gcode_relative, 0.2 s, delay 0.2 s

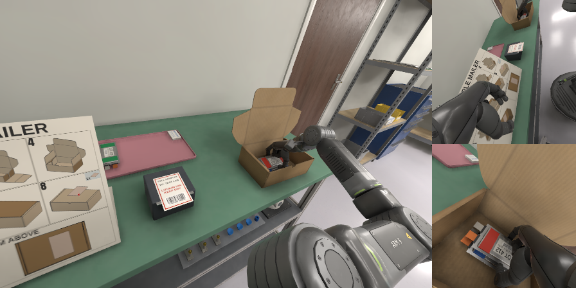R 166 -734 19, -1 0 -100, 86 -51 -1, 28, tips 16 18 113, 15 78 116, 6 45 63, -10 43 56, -22 42 50. L 429 76 264, -5 17 -98, -25 95 17, 41, tips 15 -19 124, 24 -75 125, 7 -75 125, -10 -40 66, -21 -39 59. Base. Head -58 28. Camera 126 -80 460, 37 -75 -55, -84 -52 14

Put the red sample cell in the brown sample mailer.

T1 G91 G1 X0.3 Y0.8 Z6.2 A0.0 B0.0 C0.0 S43.4
T1 M100 (thumb) -1.0 -3.3 -0.7
T1 M100 (index) -0.2 6.0 1.1
T1 M100 (middle) 0.0 0.1 5.6
T1 M100 (ring) 0.0 -0.3 2.4
T1 M100 (little) -0.6 -1.8 3.9
T2 G91 G1 X-0.1 Y0.3 Z0.0 A0.0 B0.0 C0.0 S41.3
